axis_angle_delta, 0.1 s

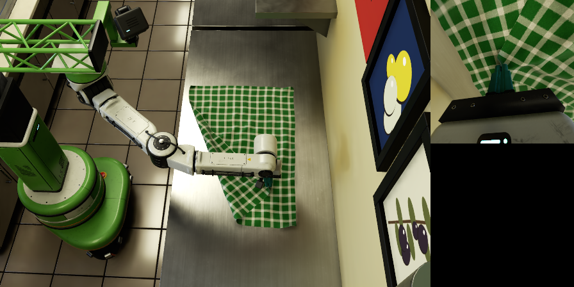R 963 -231 938, 11 -4 -99, -99 10 -11, 2. Camera 871 -966 2339, -7 54 -84, 100 6 -5

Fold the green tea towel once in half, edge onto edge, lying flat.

position: 0.3 0.0 -1.3; rotation: 0.04 -0.42 -0.91 3.3; gripper: 0.3
